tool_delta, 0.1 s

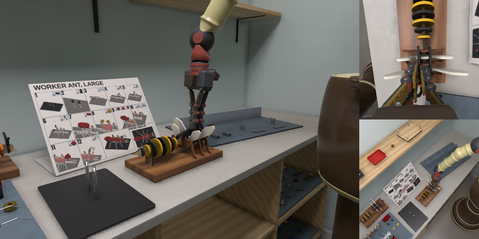R 51 213 862, -8 99 -7, -68 0 73, 5. Base. Camera 338, 0 23 97, 100 0 0

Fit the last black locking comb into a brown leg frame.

R500501501500500500495 B500500500
